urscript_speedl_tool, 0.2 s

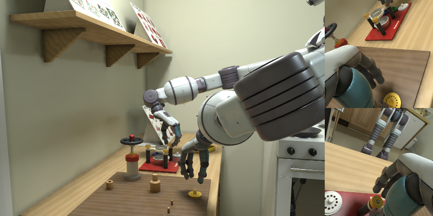R 40 342 1368, 0 100 -1, 78 -1 -63, 32, tips 21 32 153, 34 84 155, 9 85 155. L 118 371 962, 0 100 -1, 59 0 -81, 40, tips 21 -28 153, 34 -88 154, 9 -88 154. Base. Camera 457, 0 12 99, 100 1 0

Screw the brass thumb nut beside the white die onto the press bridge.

speedl(in_tool([0.001, 0.001, -0.003, 0.00, 0.03, -0.02]), a=5) # right
rq_move(187) # right
set_thumb([0.000, 0.000, 0.000]) # right
set_index([0.000, 0.000, 0.000]) # right
set_middle([0.000, 0.000, 0.000]) # right
speedl(in_tool([0.000, 0.000, 0.000, 0.00, 0.00, 0.00]), a=5) # left
rq_move(170) # left
set_thumb([0.000, 0.000, 0.000]) # left
set_index([0.000, 0.000, 0.000]) # left
set_middle([0.000, 0.000, 0.000]) # left
set_base([0.000, 0.000, 0.00])
